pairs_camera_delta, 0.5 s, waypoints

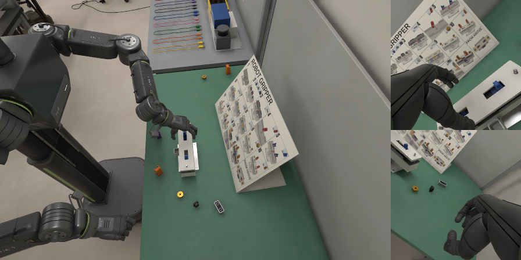R -218 294 677, 7 56 83, 99 -10 -1, 9, tips 15 24 91, 15 54 91, 5 37 62, -8 34 56, -18 33 50. L -46 27 891, 8 56 82, -99 12 1, 66, tips 12 1 104, 20 -78 105, 6 -78 105, -8 -34 56, -18 -33 50. Base. Camera 912, -7 -56 -83

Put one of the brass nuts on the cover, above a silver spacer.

R: position x=+0 y=+0 z=+0 grip=+1 thumb thumb_x=+0 thumb_y=+0 thumb_z=+0 index index_x=+0 index_y=+0 index_z=+0 middle middle_x=+0 middle_y=+0 middle_z=+0 ring ring_x=+0 ring_y=+0 ring_z=+0 little little_x=+0 little_y=+0 little_z=-1 | L: position x=+4 y=-23 z=+12 rotation rx=+0.1 ry=-0.1 rz=+0.1 grip=-14 thumb thumb_x=+0 thumb_y=-9 thumb_z=+0 index index_x=-1 index_y=+8 index_z=+0 middle middle_x=+0 middle_y=+9 middle_z=+0 ring ring_x=+0 ring_y=+0 ring_z=+0 little little_x=+0 little_y=+0 little_z=+0 | base forward=+0 left=+0 turn_left=+0.0
